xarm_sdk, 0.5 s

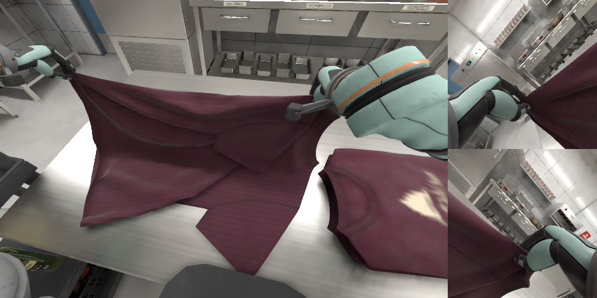R 513 -93 212, 35 0 -94, 94 -1 35, 0, tips 13 37 102, 17 48 105, 5 48 105. L 519 514 213, 35 -1 -94, -94 1 -35, 0, tips 14 -41 102, 18 -51 106, 2 -42 103. Base. Head 12 42. Camera 179 19 469, 57 15 -81, 20 -98 -4
right.set_servo_cartesian([513.5, -92.9, 212.2, 159.6, -0.2, 89.4])
right.set_gripper_position(0)
right.move_thumb(13.1, 37.1, 102.1)
right.move_index(16.9, 48.2, 104.7)
right.move_middle(5.1, 48.2, 104.5)
left.set_servo_cartesian([519.3, 513.6, 212.6, -159.6, -0.3, -90.4])
left.set_gripper_position(0)
left.move_thumb(14.2, -40.5, 101.7)
left.move_index(18.0, -50.7, 105.8)
left.move_middle(2.4, -42.0, 102.9)
base.move(0.0, 0.0, 0.0)
head.move(12.0, 42.1)

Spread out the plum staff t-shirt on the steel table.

right.set_servo_cartesian([554.0, -91.7, 177.3, 163.1, -0.3, 89.9])
right.move_thumb(17.3, 63.4, 86.4)
right.move_index(16.6, 26.8, 93.6)
right.move_middle(4.4, 37.3, 99.0)
left.set_servo_cartesian([556.5, 516.9, 177.7, -163.1, -0.1, -90.1])
left.move_thumb(17.7, -65.6, 85.8)
left.move_index(16.3, -26.0, 93.5)
left.move_middle(4.5, -36.8, 99.9)
